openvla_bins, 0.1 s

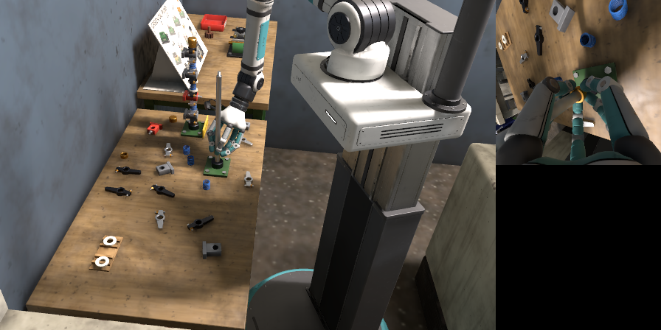R -97 -49 1508, -42 90 12, 85 35 40, 22, tips 0 -20 148, 18 -6 146, 11 15 147, -12 14 147, -18 -6 148. Base. Camera 937, 6 -80 -60

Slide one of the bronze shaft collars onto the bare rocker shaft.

128 130 130 128 128 128 12 128 126 129 130 128 129 129 130 129 127 130 129 126 127 129 128 128 128
